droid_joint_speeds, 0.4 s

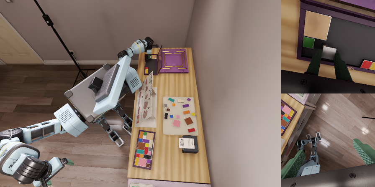R joints 25 134 31 89 138 -111 21, 358 -398 530, 0 0 -100, 0 -100 0, 110. L joints -44 25 89 75 71 -92 -37, -186 724 61, 1 0 -100, 68 -73 1, 28. Torso joints 412. Base. Camera 690 -109 1310, -41 30 -86, 69 72 -7

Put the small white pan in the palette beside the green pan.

[0.00, 0.00, 0.00, 0.00, 0.00, 0.00, 0.00, 0.00, 0.06, 0.07, -0.06, -0.29, -0.03, 0.12, -0.18, 0.78, 0.000, 0.000, 0.000, 0.000]
